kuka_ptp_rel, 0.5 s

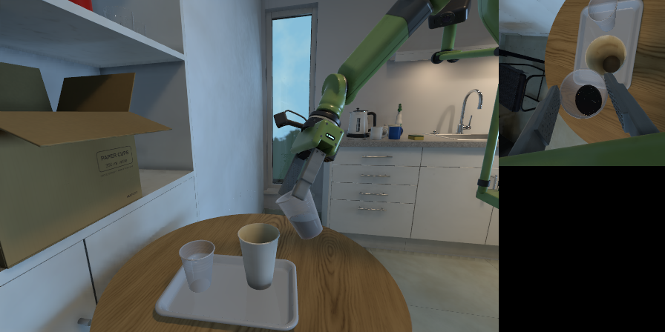R joints 8 28 110 47 41 93, 463 49 980, 37 44 -82, 42 -86 -28, 62. Camera 439 469 1130, 23 -95 -22, -97 -23 -3

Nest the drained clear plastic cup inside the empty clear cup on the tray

PTP_REL {A1 -1.16, A2 3.86, A3 -1.94, A4 0.78, A5 -0.30, A6 -0.10}
GRIP(60.8)
